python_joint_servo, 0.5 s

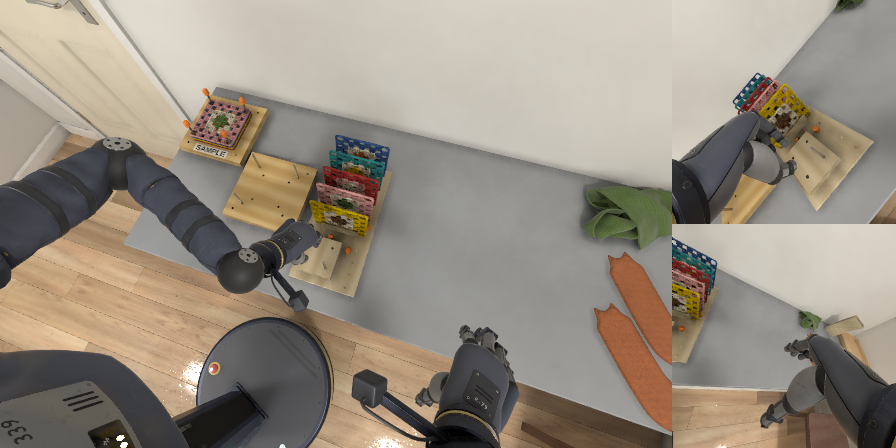R joints 52 74 -51 139 53 -81 61, 432 -264 307, 0 0 -100, 100 0 0, 96, tips 15 -12 123, 21 106 124, 4 106 125, -13 107 122, -28 104 102. L joints 54 30 -91 119 12 -92 93, 446 52 132, 7 1 -100, -100 -6 -7, 12, tips 15 -28 125, 15 -66 126, 6 -43 74, -10 -40 66, -21 -39 60. Torso joints 789. Base. Camera 368 -139 794, 23 27 -93, 67 -74 -5
right.servo_j([0.915, 1.286, -0.885, 2.425, 0.930, -1.416, 1.070])
right.gripper.move(0.096)
right.move_thumb(0.015, -0.012, 0.123)
right.move_index(0.021, 0.106, 0.124)
right.move_middle(0.004, 0.106, 0.125)
right.move_ring(-0.013, 0.107, 0.122)
right.move_little(-0.028, 0.104, 0.102)
left.servo_j([0.942, 0.515, -1.581, 2.079, 0.218, -1.604, 1.625])
left.gripper.move(0.012)
left.move_thumb(0.015, -0.028, 0.125)
left.move_index(0.015, -0.066, 0.126)
left.move_middle(0.006, -0.043, 0.074)
left.move_ring(-0.010, -0.040, 0.066)
left.move_little(-0.021, -0.039, 0.060)
torso.move(0.789)
base.move(0.000, 0.000, 0.000)

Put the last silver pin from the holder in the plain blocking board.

right.servo_j([0.915, 1.287, -0.884, 2.425, 0.931, -1.415, 1.070])
left.servo_j([0.912, 0.409, -1.588, 1.978, 0.187, -1.606, 1.634])
left.move_index(0.015, -0.066, 0.125)
left.move_middle(0.006, -0.043, 0.073)
left.move_ring(-0.010, -0.040, 0.065)
